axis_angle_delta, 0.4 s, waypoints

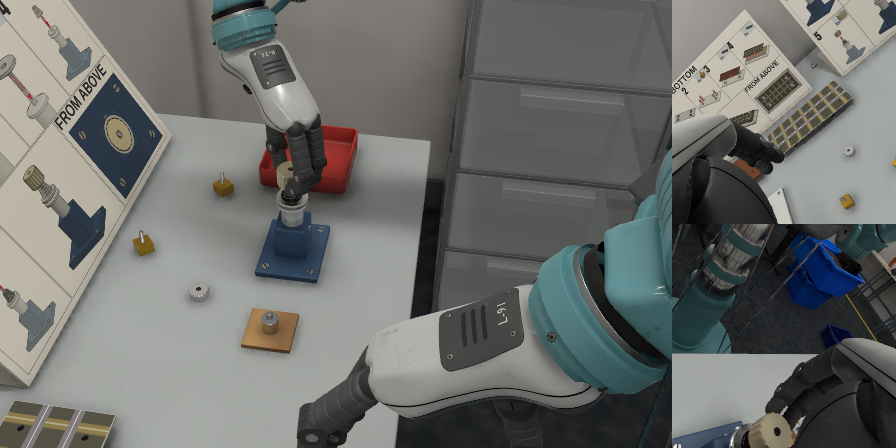R 510 -256 118, 0 -1 -100, -55 83 -1, 26, tips 15 25 125, 24 66 125, 6 65 125. L 387 135 228, 0 0 -100, -100 0 0, 96, tips 15 12 123, 21 -106 124, 4 -106 125. Base. Camera 427 378 614, 4 -75 -66, -100 -7 1

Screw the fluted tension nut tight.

right position: -0.1 0.0 0.0; rotation: 0.00 0.00 -1.00 21.8; gripper: 0.9; thumb: 0.1 1.2 -0.3; index: -0.1 -0.6 -0.1; middle: 0.0 -0.6 -0.2
left position: 0.0 0.0 0.0
base: 0.0 0.0 0.0
